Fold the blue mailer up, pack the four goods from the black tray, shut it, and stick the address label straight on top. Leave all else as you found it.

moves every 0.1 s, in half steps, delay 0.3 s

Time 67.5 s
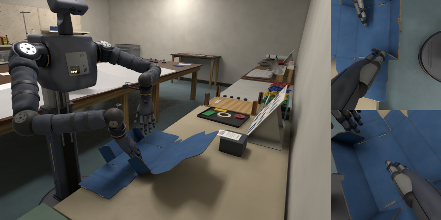C520 R455624455448581528585547522029t556604575i527643597m505653602r483644599l460623585e382580429 L476610528490586551483448584028t555396575i528356597m504351608r482355597l460377585e487555605

hold
L503502498
Lm500501500
Rm492492508 Lm500497496
Le506482499
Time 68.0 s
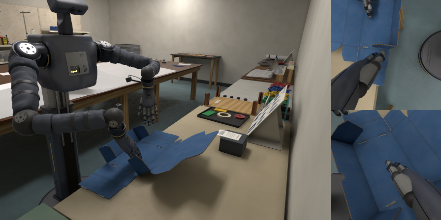C520 R455624455448581528585547522030t556604575i527643597m505654602r483645597l460623585e382580429 L477605536489586550481449584028t555396575i527357597m504350606r482355597l460377585e486552611

Le512462500
Le513450499
Le512450497
Rm492491509 Le511450495
Le510448494
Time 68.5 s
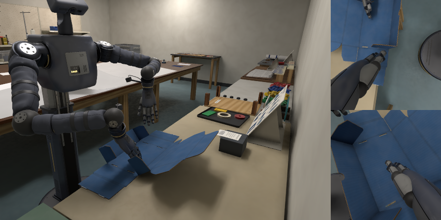C520 R455624455448581528585547522030t556604575i527643597m505654602r483645597l460623585e382580429 L477605536489586551481448583028t555396575i527357597m504350606r482355597l460377585e488545611

Le510444489
Le508446490
Re521500511 Le506448487
Le505444485
Le504446479
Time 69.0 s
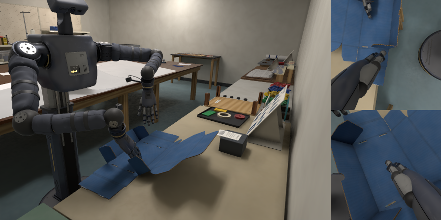C520 R455624455448581528585547522030t556604575i527643597m504654602r482645597l460623585e382580429 L477605536489586551481448583028t555396575i527357597m504350606r482355597l460377585e490531608

Rr492497504 Le502446480
Le501460486
hold
hold
Rr492497502 L514502503491506501500
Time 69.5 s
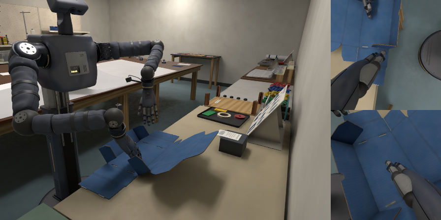C520 R455624455448581528585547522030t556604575i527643597m504654602r482645598l460623585e382580429 L477605536489586551481448583028t555396575i527357597m504350606r482355597l460377585e491518604

L523500512479512501500
Rr492498501 L534500517472518501500
Rr492497502 L546504514471520502500
L562514506471522502500
L578526497471522502500
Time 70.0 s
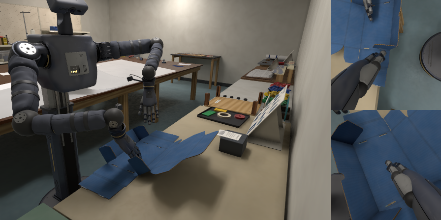C520 R455624455448581528585547522030t556604575i527643597m504654602r482645598l460623585e382580429 L480605538491590542486457589028t555396575i527357597m504350606r482355597l460377585e488519614

Rm492490509 L590540487472518501500
L597548483474516499500e507532489
L599554477478516499500e515540470
L599554475480516498500e516550465
L596554472480514498500e517560455
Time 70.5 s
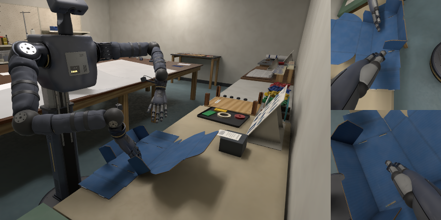C520 R455624455448581528585547522030t556604575i527643597m504654602r482645597l460623585e382580429 L498611537496598517504483598028t555396575i527357597m504350606r482355597l460377585e485527620

L597550471481514500500e517564443
L596550470483512499500e513566433
L592550470485510498500e512568420
L576542475488508500500
L557534482493506500500
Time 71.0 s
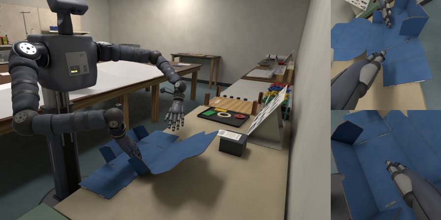C520 R455624455448581528585547522030t556604575i527643597m504653602r482645597l460623585e382580429 L524624530497600499517501598028t555396575i527357597m504350606r482355597l460377585e490543606

L549530484493504497500
L549528484493504497500
L537530480496504500500
L519534474
L506528475
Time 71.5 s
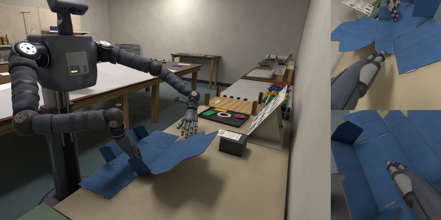C520 R455624455448581528585547522030t556604575i527643597m504653602r482645597l460623585e382580429 L540633524497599489524512596028t555396575i527357597m504350606r482355597l460377585e490557584

L502518487502500499500
Rr492497503
hold
hold
hold
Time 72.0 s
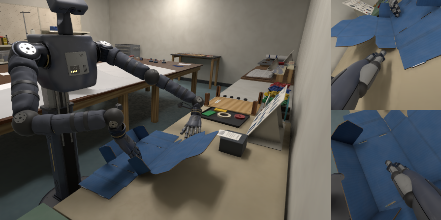C520 R455624455448581528585547522030t556604575i527643597m504653602r482645597l460623585e382580429 L542638520497599487525514596028t555396575i527357597m504350606r482355597l460377585e486562567

hold
hold
Rm492490510 L503506498
hold
hold
Rr493498502
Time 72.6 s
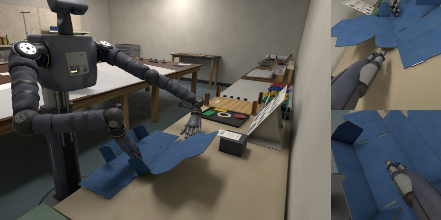C520 R455624455448581528585547522030t556604575i527643597m504653602r482645598l460623585e382580429 L542638520497599487525513596028t555396575i527357597m504350606r482355597l460377585e486562567

hold
Rr493497502 Le501502513
R485532495r493495504 L501504497 B502500500
R481532500m492490509r493496503 L497504502 B504500500
R478532502r493497502 L492506507 B507500500
R472532503 L488506507 B510500500
R470532504 L485504507 B511500500
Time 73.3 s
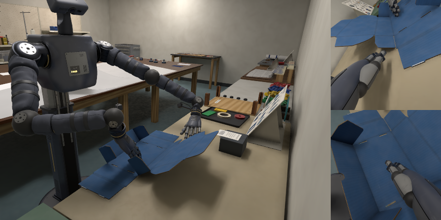C520 R455624455448581528585547522030t556604575i527643597m504654602r482645597l460623585e382581429 L542638520497599487525513596028t555396575i527357597m504350606r482355597l460377585e487562571

R470532504 L484504508e502492550 B512500500
R470532504r493497503 L484504508e502490541 B511500500
R472532503 L488504507 B510500501
R475532501 L491506505 B508500501
R480532498 L495504503 B506500500
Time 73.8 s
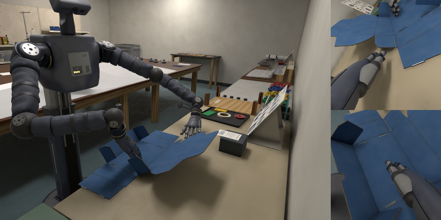C520 R455624455448581528585547522030t556604575i527643597m504653602r482645597l460623585e382582425 L542638520497599487525513596028t555396575i527357597m504350606r482355597l460377585e492561583

Rr493498502
hold
hold
R501510497500500507500m492491509r493498501
R497518495501500513500r493499501
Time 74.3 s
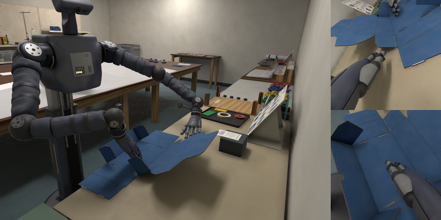C520 R455624455448581528585547522029t556604575i527643597m505653603r483644598l460623585e382582423 L542638520497599487525513596028t555396575i527357597m504350606r482355597l460377585e495560587

R493526492501502525500m495494506
R485534495498502532500m495494505r501501499
R486536497m493494506r500497503
Rm492494506r501495504
Rr500499500
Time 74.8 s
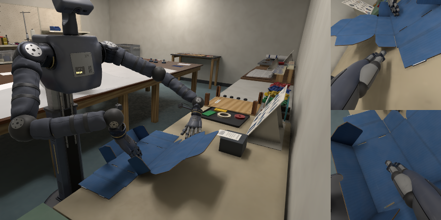C520 R456624455449581529586546523028t556604575i527643597m505651605r478645598l460623585e383582423 L542638520497599487525513596028t555396575i527357597m504350606r482355597l460377585e495560587

Rm490495504r500500498
R487534501m489496503r500501498 L501504495
Rr500500498 L495514480501496502500
Rm488495504r500499499 L484520465503492501500
Rr500499499 L472506470511488498500
